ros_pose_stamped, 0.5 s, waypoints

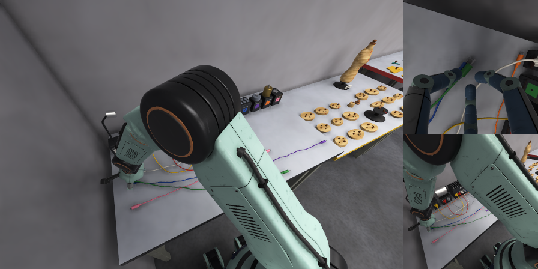R 452 345 53, 31 23 -92, 93 -29 24, 21, tips 0 -24 147, 13 8 146, -14 8 147. Base. Camera 47 181 681, 62 -24 -75, -37 -93 0
pose: {position: {x: 0.4520, y: 0.3451, z: 0.0535}, orientation: {x: 0.777, y: 0.597, z: 0.199, w: 0.003}}
gripper: {position: 0.0210}
thumb: {thumb_x: 0.0000, thumb_y: -0.0243, thumb_z: 0.1471}
index: {index_x: 0.0132, index_y: 0.0084, index_z: 0.1462}
middle: {middle_x: -0.0136, middle_y: 0.0076, middle_z: 0.1467}
base: {forward: 0.0000, left: 0.0000, turn_left: 0.000}

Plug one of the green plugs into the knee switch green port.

pose: {position: {x: 0.4392, y: 0.3305, z: 0.0477}, orientation: {x: 0.644, y: 0.624, z: 0.433, w: -0.091}}
gripper: {position: 0.0215}
index: {index_x: 0.0133, index_y: 0.0083, index_z: 0.1462}
middle: {middle_x: -0.0135, middle_y: 0.0076, middle_z: 0.1467}
